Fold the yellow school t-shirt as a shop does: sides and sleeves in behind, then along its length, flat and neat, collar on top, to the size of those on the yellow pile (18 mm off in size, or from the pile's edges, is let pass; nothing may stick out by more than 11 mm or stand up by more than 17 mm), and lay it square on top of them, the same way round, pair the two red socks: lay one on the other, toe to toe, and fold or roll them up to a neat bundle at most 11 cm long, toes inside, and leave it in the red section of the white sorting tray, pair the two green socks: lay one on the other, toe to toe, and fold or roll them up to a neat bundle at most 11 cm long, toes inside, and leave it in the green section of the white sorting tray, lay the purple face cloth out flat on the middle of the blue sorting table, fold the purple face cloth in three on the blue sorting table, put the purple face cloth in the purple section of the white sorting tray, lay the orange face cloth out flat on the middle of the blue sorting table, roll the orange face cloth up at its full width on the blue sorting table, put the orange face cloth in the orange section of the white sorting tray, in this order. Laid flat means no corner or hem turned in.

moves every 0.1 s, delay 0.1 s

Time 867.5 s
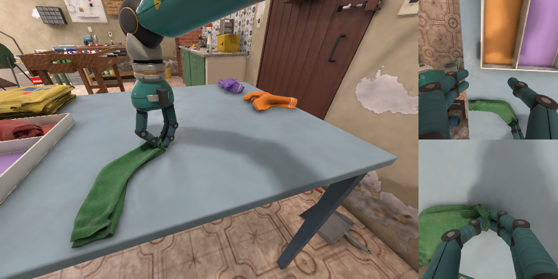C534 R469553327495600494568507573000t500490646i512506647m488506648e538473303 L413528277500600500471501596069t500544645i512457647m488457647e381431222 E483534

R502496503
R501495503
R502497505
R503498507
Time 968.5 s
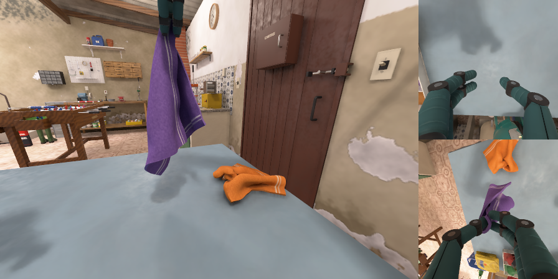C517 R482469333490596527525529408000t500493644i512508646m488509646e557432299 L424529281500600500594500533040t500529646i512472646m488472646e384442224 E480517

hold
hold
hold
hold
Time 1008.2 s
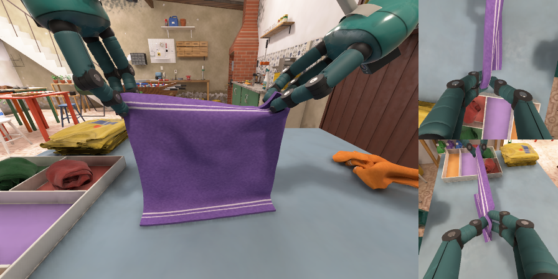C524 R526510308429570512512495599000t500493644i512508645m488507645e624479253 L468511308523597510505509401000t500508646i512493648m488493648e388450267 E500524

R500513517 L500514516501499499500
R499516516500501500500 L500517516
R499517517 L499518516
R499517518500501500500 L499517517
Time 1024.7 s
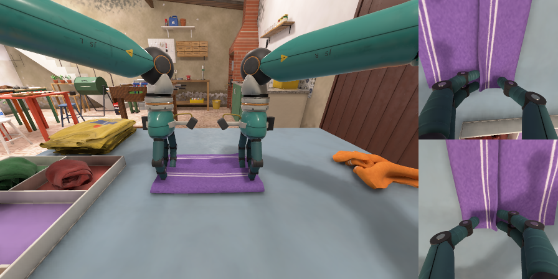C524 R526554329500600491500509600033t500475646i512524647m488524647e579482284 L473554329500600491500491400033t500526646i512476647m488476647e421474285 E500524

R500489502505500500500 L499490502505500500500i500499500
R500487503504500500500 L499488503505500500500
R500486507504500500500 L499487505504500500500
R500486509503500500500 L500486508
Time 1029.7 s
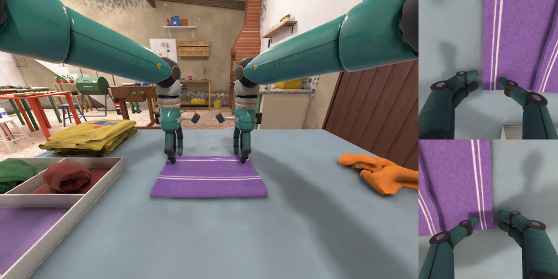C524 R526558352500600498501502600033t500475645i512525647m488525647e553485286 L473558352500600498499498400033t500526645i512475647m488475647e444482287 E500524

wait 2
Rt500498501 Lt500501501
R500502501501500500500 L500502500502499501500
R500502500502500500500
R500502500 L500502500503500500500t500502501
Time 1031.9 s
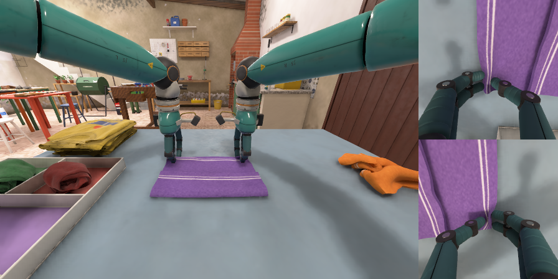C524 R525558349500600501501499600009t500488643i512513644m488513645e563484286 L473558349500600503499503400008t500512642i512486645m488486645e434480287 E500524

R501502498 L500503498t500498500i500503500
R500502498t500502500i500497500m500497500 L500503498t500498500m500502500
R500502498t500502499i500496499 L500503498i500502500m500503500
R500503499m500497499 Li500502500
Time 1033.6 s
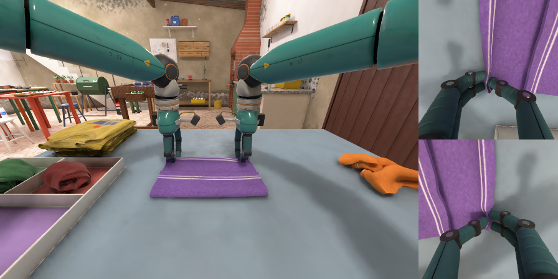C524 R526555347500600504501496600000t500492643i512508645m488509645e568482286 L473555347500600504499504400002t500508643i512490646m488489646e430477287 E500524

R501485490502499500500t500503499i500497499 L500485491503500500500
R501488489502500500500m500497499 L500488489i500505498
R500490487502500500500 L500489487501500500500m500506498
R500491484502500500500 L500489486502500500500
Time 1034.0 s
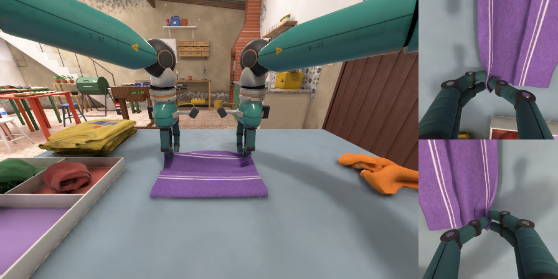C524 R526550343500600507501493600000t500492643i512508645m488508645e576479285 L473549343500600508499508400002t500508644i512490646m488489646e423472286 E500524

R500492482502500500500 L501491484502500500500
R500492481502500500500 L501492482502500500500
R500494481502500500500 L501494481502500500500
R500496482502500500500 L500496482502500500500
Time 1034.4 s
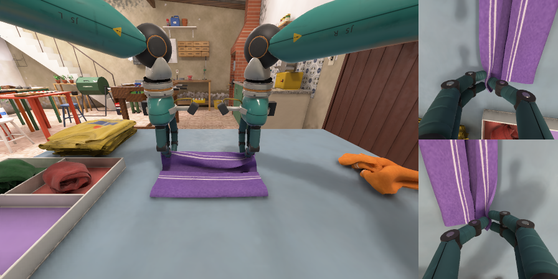C524 R526546335500599511501489599000t500492643i512508645m488508645e584476283 L473546335500599512499512401002t500508644i512490646m488489646e416468284 E500524

R500499482502500500500 L500498482
R501500482502500500500t500503499 L499500483501500500500t500495498
R501502482502500500500 L500502483502500500500
R501504482502500500500 L500504483502500500500
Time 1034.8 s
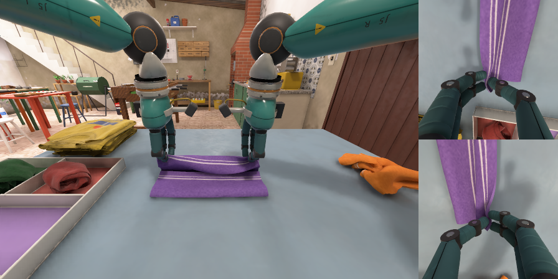C524 R526546327500599515501485599000t500492643i512508645m488508645e589475281 L473545328500599515500515401002t500508644i512490646m488489646e412466283 E500524

R501506483502500500500 L500506484502500500500i500506498
R500508485502500500500 L499508486502500500500
R500510488502500500500t500503499 L499509489502500500500
R500511491502500500500m500497499 L500511490502500500500
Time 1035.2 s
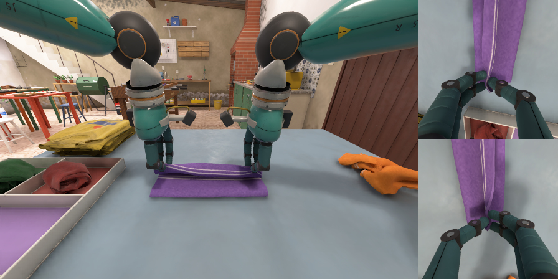C524 R526549321500598519501481598000t500493643i512508645m488508645e592476280 L473548322500598518500518402001t500508644i512490646m488489646e409466282 E500524

R500511493502500500500i500497499 L500512492502500500500
R499513495502500500500 L500513494502501500500
R499511497502500500500 L501511497
L501506499501500499500
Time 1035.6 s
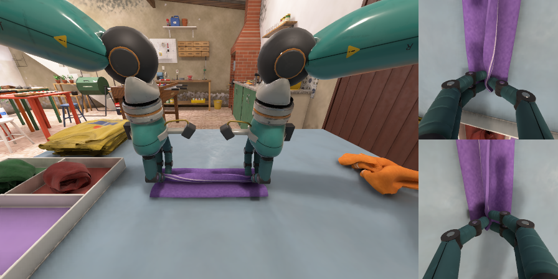C524 R526553319500598522501478598000t500493643i512508645m488508645e593479279 L473553320500598521499521402001t500508644i512490646m488489646e408469282 E500524

hold
L500500500500500500500
hold
hold
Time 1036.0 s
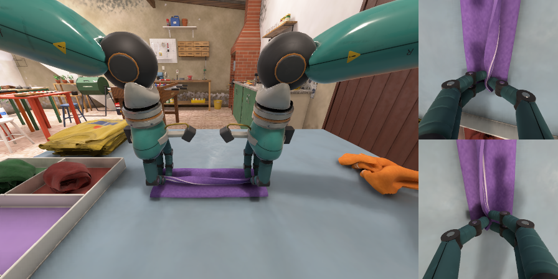C524 R526553319500598522501478598000t500493643i512508645m488508645e593479279 L473553320500598521499521402001t500508644i512490646m488489646e408469281 E500524

Rt500503499
R501501498
R502500496 L500501499
R502500494m500496499 L500501498
R502500494 L500501497
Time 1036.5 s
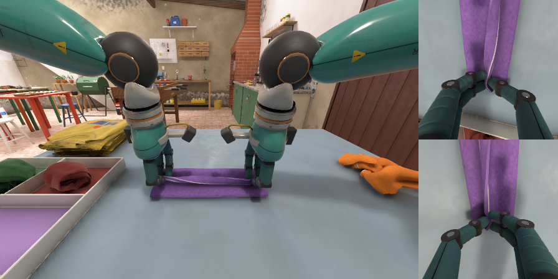C524 R526553317500598522501478598000t500493643i512508645m488508645e594479278 L473554319500598521499521402001t500508644i512490646m488489646e408469281 E500524

R501500494m500497499 L500500496t500496499i500505499
R501500495t500499500i500501500m500501500 L499500496t500501500i500501499m500502499
R500500497499500500500t500490502i500508501m500508501 L499500497499500500500t500509501i500494500m500495500
R500500497497500500500t500487502i500511501m500511501 L500500497498500500500t500511501i500491500m500492500
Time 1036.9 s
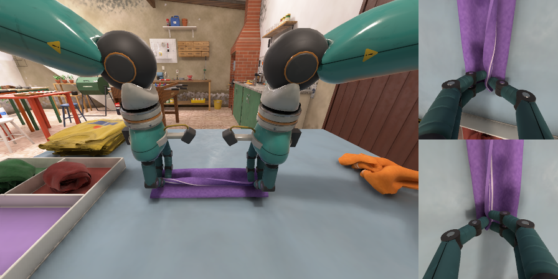C524 R527553315500598522501478598003t500490644i512510645m488510645e595479278 L473554318500598521499521402005t500511644i512489646m488489646e408469281 E500524

R500499497496500500500i500509501m500509501 L500500498496500500500t500510502
R500498497495500500500t500491501i500509501m500509501 L500499498495500500500t500509501i500491501m500491501
R500498497494500500500t500494500m500507500 L500498498494500500500t500507500i500493500m500493500
R500498498494500500500t500494500i500506500m500506500 L500498498494500501500t500506500i500494500m500494500
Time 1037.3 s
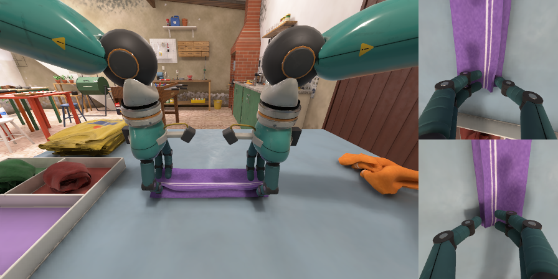C524 R527553314500599516501484599025t500478646i512520647m488520647e595479278 L473553317500599515499515401025t500522646i512480647m488480647e408469281 E500524

R500496499494500500500 L500496499494500501500m500496500
R500493499494500500500t500498500 L501494500494500500500
R500489499494500500500 L501491500495500500500
R500487500495500500500 L500488500495500500500
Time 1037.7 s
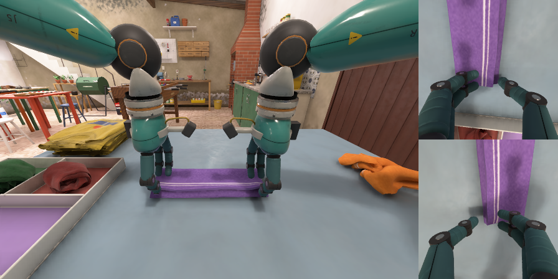C524 R527551313500600507501493600034t500474645i512525646m488525646e594478279 L473551316500600506499506400034t500526646i512475646m488475647e409469282 E500524

R500486501496500500500 L500485500496500500500
R499486503496500500500 L500485501496500500500
R499486505497500500500 L500486502
R499489505 L500488503
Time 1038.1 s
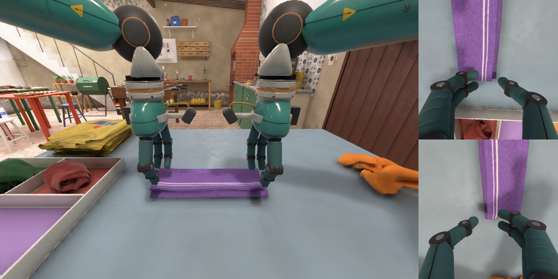C524 R527544314500600500501500600034t500474645i512525646m488525646e592474280 L473544316499600500499500400034t500526646i512475646m488475647e410465282 E500524

R499492504 L499491503
hold
R500499500 L500499501
hold
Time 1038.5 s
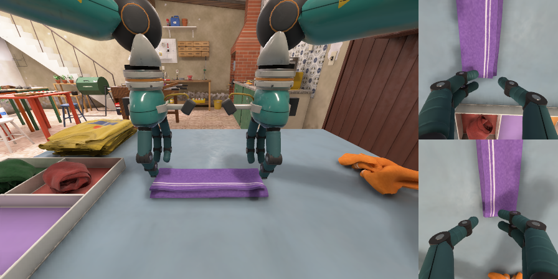C524 R526542315500600500501500600034t500474645i512525646m488525646e592473280 L473542317499600500499500400034t500526646i512475646m488475647e410464282 E500524

hold
R501500501500503500500t500496500i500504500m500504500 L500500500499496500500t500504500i500496500m500496500
R501500501499507500500 L500500501499492500500e502497501
R501501501499512500500 L500501502499488500500
R501501502499515501500 L499501502499485499500
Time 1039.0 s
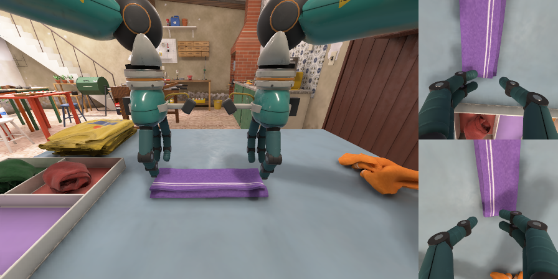C524 R527542315500600499508501600040t500471645i512528647m488528647e592473280 L473542317499600499507499400040t500529646i512472647m488472647e411464282 E500524

R501500502499517501500 L499501501499483499500
R500500502499517501500 L499501502499483499500
R500501502499517500500 L500501502499483499500
R500502502499517500500 L499501502499483499500
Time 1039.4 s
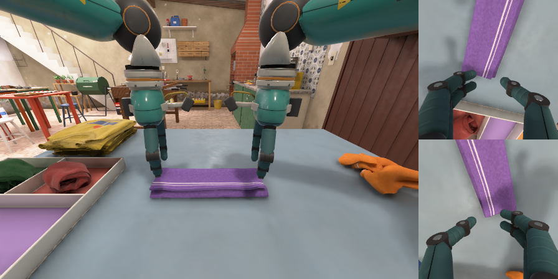C524 R527542316498600498532503595042t500470645i512529647m488529647e592474280 L473542318501600498531498405042t500530646i512471647m488471647e410464282 E500524

R501501502499517501500 L499501501499483500500
R501501502499517501500 L499502501499483500500
R502501503499517501500 L500502502499483499500
R501502503499517501500 L500502502499483499500
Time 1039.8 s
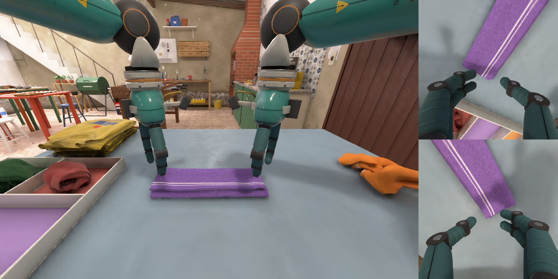C524 R527542317497600497555504583042t500470645i512529647m488529647e592475280 L472543319503600497554496416042t500530646i512471647m488471647e410465282 E500524

R501502503499517500500 L499501502499483499500
R501501503499516500500 L499501502499483499500
R500501503499516501500 L499502502499484499500
R500502503499517501500 L499502502499484499500
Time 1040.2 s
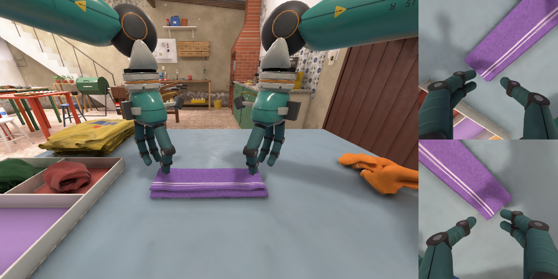C524 R528543318496600496572506569042t500470645i512529647m488529647e592475280 L472543320505600496572494430042t500530646i512471647m488471647e409465282 E500524

R501502503499517501500 L499502503499483499500
R501502503499517501500 L499502503499483499500e500497500
R501503504499517501500 L499503502499483499500e499498499
R502504504500517502500 L499503503500483499500
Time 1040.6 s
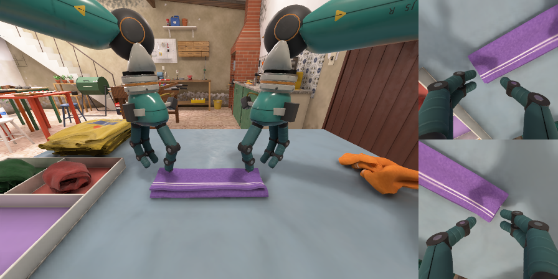C524 R528544319493600496589508546042t500470645i512529647m488529647e593477279 L472544321507600496588492453042t500530646i512471647m488471647e409465282 E500524

R502504504500517502500 L499504504500483498500
R502506504499516502500 L499506503499483498500
R501507504499516502500 L499507503499483498500
R500508504500517502500 L499508503500484498500
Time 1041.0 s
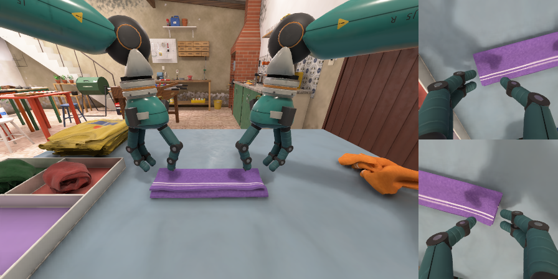C524 R528546321489599497596511525042t500470645i512529647m488529647e594478279 L472546322510599497596489474042t500530646i512471647m488471647e408467281 E500524

R500509503500516502500 L500509502500484498500
R501511502500514501500 L500510501500486498500
R501512501500509501500 L500511500500492499500
R501512500 L500512500500497500500
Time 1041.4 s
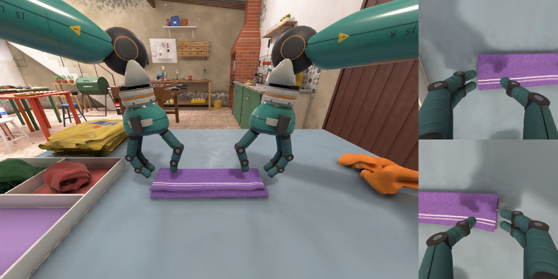C524 R529550323487599500599513501042t500470645i512529647m488529647e595481278 L472551323514599500599486498042t500530646i512471647m488471647e407469281 E500524

R500511500 L500511500
R499509501 L500509500
L500505499
R500502500 L500502499
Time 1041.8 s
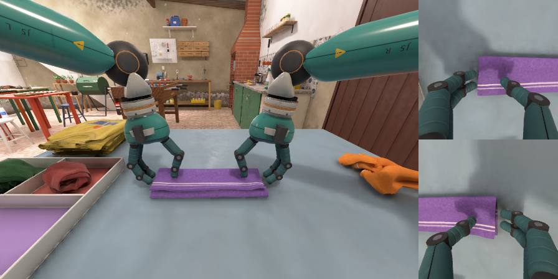C524 R528555323486599500599514499042t500470645i512529647m488529647e595483277 L472555323514599500599486499042t500530646i512471647m488471647e407472281 E500524

hold
hold
L500501500
R500502500 L500502500
L500502500
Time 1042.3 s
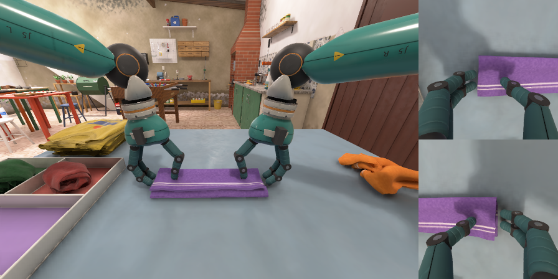C524 R529555323486599500599514500042t500470645i512529647m488529647e595483277 L472555323514599500599486499042t500530646i512471647m488471647e407472281 E500524

R500503500 L500502500
R500502500 L501502500
R500503500 L501503500
R500502500 L500503500
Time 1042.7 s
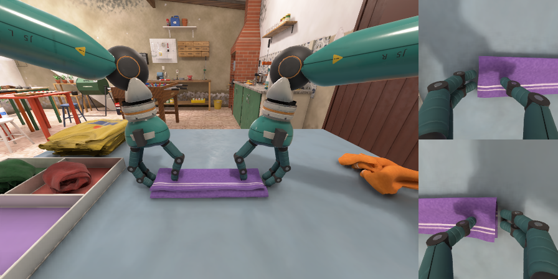C524 R528556323486599500599514500042t500470645i512529647m488529647e594484277 L472556323514599500599486499042t500530646i512471647m488471647e408472281 E500524

R500503500 L500503500
R499503500
L500502500
R500502500
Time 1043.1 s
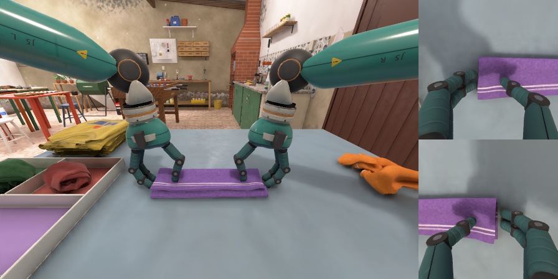C524 R528557323486599500599514500041t500470645i512529647m488529647e594485277 L472557323514599500599486499041t500530645i512471647m488471647e408473281 E500524

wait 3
L500502500
R499501500t500501500i500499500m500499500 L501502500t500498500i500501500m500502500
R498502500t500505499i500496499m500496499 L502502500500500499500t500494499i500504499m500504499
R497502500500500501500t500509498i500493499m500493499 L503502500t500491498i500507499m500507499
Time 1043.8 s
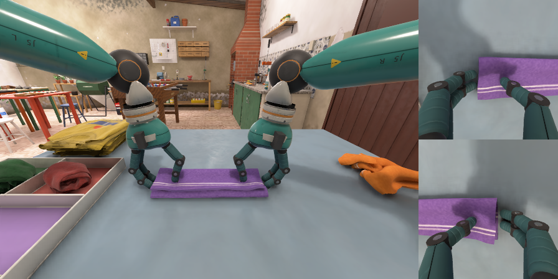C524 R528557323486599500599514500039t500472645i512528646m488528646e594485278 L472557323514599500599486499039t500528645i512472646m488473646e408473281 E500524

R497501500t500511497i500492498m500492498 L502501500500500499500t500489497i500509498m500509498
R498500500500500502500t500510498i500493499m500493499 L502501500500500498500t500490498i500508499m500508499
R498501500500500502500t500508498i500494499m500494499 L502501500500500498500t500491498i500506499m500506499
R498502500500500502500t500507499i500495500m500495500 L502501500500500498500t500492498i500505499m500505499
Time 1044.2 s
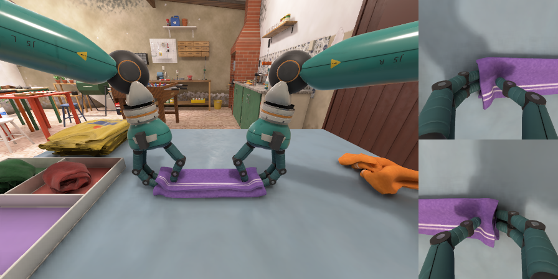C524 R527557323483599500599517500022t500480643i512520645m488520645e594485277 L474557323517599500599483499022t500520644i512481645m488481645e407474281 E500524

R498501500500500502500t500506499i500495500m500496500 L502502500500500498500i500505499m500505499
R498501500500500503500t500506499i500495499m500496499 L502502500500500497500t500494498m500505499
R498502500500500503500t500506499i500495499m500496499 L502501501500500497500t500494499i500504500
R498502500500500503500t500506499m500496499 L502501500500500497500m500504499
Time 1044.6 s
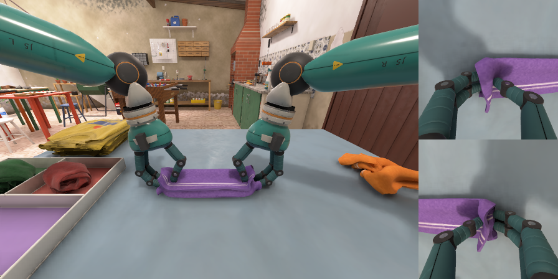C524 R526558323479598500598521500014t500484643i512516645m488516644e595486277 L475557323521598500598479499014t500516642i512485644m488485644e406475280 E500524

R498501501500500503500i500496499m500496500 L502502500500500496500t500495500i500503500
R498501500499500503500t500505499i500496499m500496500 L501502500499500496500t500495499i500503499m500504499
R498502500499501503500t500505499i500495499 L501501500499500497500t500495499i500504499m500504499
R499502500500500502500i500495499m500496499 L501501500m500505500
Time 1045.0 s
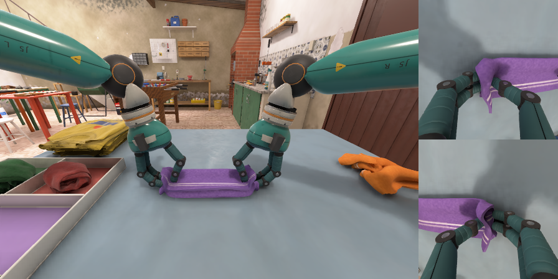C524 R525558323475597500597525499010t500487643i512515645m488513645e596488276 L475558323526597499597474499009t500513643i512487644m488486644e405476280 E500524

Rt500505499i500495499 L501502500
Ri500495499m500496499 Lt500495499i500504499m500505499
Rm500496499
Ri500494499m500495499 Lm500505499
Rt500505499 Lt500495498i500505499
hold
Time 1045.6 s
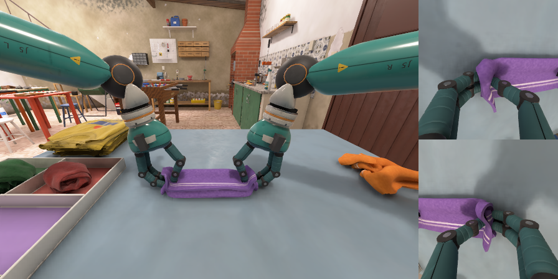C524 R525558323474597500597526499008t500488643i512513646m488512645e596488276 L476558323526596499596474499007t500512643i512488645m488488645e405476280 E500524

Rt500506498i500494498 L500501500t500494498
Rm500495498 Lm500505498
hold
Rt500506498
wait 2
R499502500
R499500500 L500500500
R500498500 L500498500
R500496500 L500495500
R500493500 L501492500
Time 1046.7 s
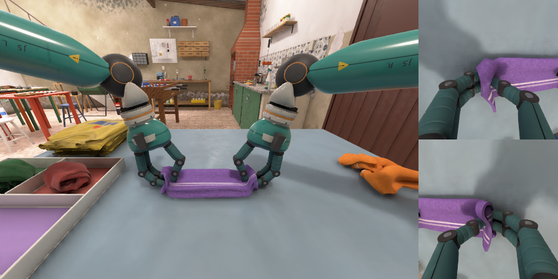C524 R525557323474597500597526499007t500489643i512513646m488512645e596487276 L475556323526596499596474499006t500512643i512488645m488488645e404475279 E500524

R500490499i500494498 L500489500i500505499
R499487499i500494498m500494498 L499487499t500494498m500505499
R498485498 L498486498
R497483498t500506498 L497483497
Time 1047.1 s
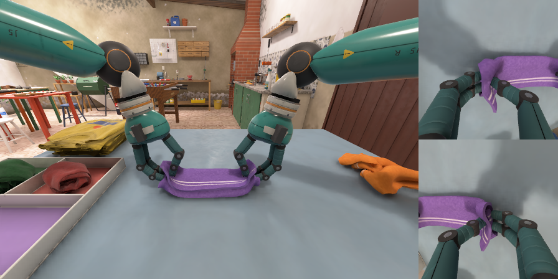C524 R524551322474597500597526499006t500489643i512512646m488512645e597484276 L475551322526596499596474499005t500511644i512489645m488489645e403472279 E500524

R497482497i500494498 L497480496t500493497i500505498m500505498
R496481497 L497480496
R496481496 L496481496
R496482495 L495483495m500505498
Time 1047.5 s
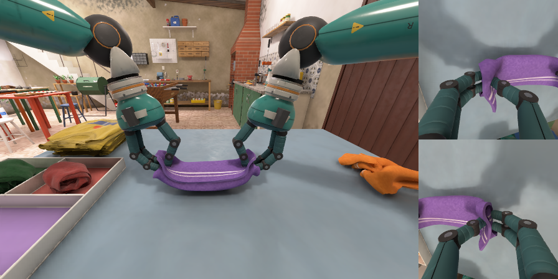C524 R523543321474597500597526499006t500489643i512512646m488512645e598480276 L474542321526596500596474499005t500511644i512489645m488489645e400468277 E500524

R496484495 L494485495
R496487495 L495487495
R496490496 L496489496
R497492498 L497492497
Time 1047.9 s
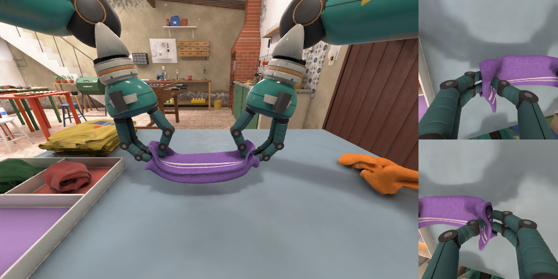C524 R521537319474597500597526499006t500489643i512512646m488512645e598477277 L472537319526596500596474499005t500511644i512489645m488489645e397464276 E500524

R498495498 L498496498
hold
L500500500
hold
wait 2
